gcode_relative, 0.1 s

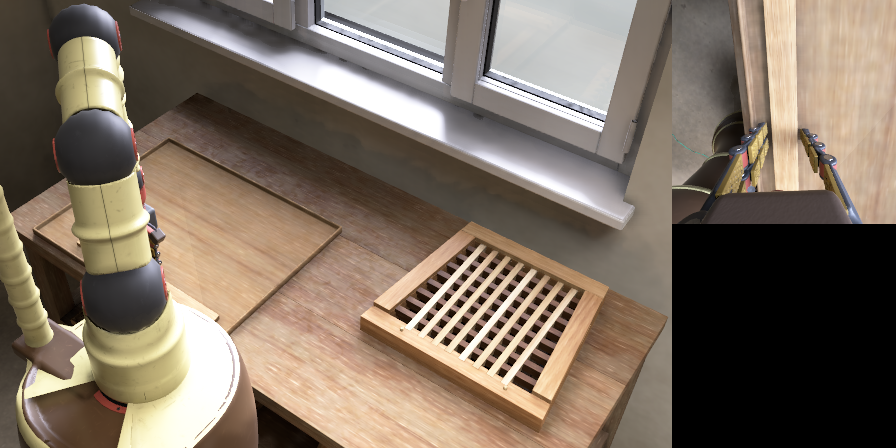R 318 336 28, 0 -1 -100, 100 -3 0, 53. Base. Camera -485 -761 1388, 59 43 -68, 58 -81 0

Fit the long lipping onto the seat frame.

G91 G1 X0.6 Y-1.3 Z0.0
